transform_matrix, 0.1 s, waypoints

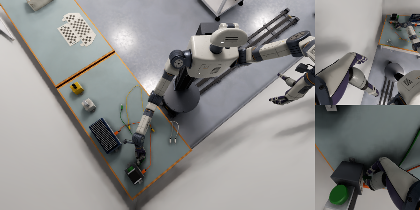R 724 -518 41, 99 -4 -12, -11 7 -99, 0, tips 10 37 124, 16 58 127, 7 45 63, -10 43 56, -22 42 51. L 383 156 721, -48 -8 -87, -87 16 46, 96, tips 15 12 123, 21 -106 124, 4 -106 125, -13 -107 122, -28 -104 102. Base. Camera 618 -434 1450, -24 6 -97, 6 100 5
right matrix: -0.045 -0.113 0.993 0.724 -0.997 0.067 -0.038 -0.518 -0.063 -0.991 -0.116 0.041; gripper: 0.000; thumb: 0.010 0.037 0.124; index: 0.016 0.058 0.127; middle: 0.007 0.045 0.063; ring: -0.010 0.043 0.056; little: -0.022 0.042 0.051
left matrix: -0.100 -0.873 -0.478 0.383 -0.984 0.158 -0.082 0.156 0.147 0.462 -0.875 0.721; gripper: 0.096; thumb: 0.015 0.012 0.123; index: 0.021 -0.106 0.124; middle: 0.004 -0.106 0.125; ring: -0.013 -0.107 0.122; little: -0.028 -0.104 0.102
base: 0.000 0.000 0.000

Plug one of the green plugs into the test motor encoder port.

right matrix: -0.056 -0.101 0.993 0.732 -0.997 0.061 -0.050 -0.528 -0.055 -0.993 -0.104 0.047; thumb: 0.019 0.070 0.109; index: 0.024 0.018 0.106; ring: -0.010 0.043 0.057
left matrix: -0.100 -0.877 -0.470 0.386 -0.985 0.155 -0.079 0.154 0.142 0.455 -0.879 0.721
